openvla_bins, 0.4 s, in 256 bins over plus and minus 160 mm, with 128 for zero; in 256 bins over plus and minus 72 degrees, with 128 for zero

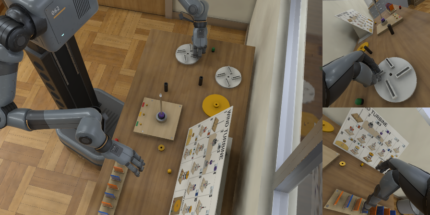R -128 197 1249, 5 50 86, 92 31 -23, 96, tips 17 -13 122, 29 106 123, 6 107 125, -18 107 121. L 170 -266 1649, 1 54 84, -7 -84 53, 4, tips 17 -37 123, 25 -59 124, 6 -58 125, -13 -40 62. Base. Camera 1337, -2 -49 -87

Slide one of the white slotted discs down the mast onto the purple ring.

128 128 128 128 128 128 255 128 128 128 128 128 128 128 128 128 128 128 128 118 125 77 128 129 130 0 128 128 128 128 128 128 128 128 128 128 127 125 128 128 128
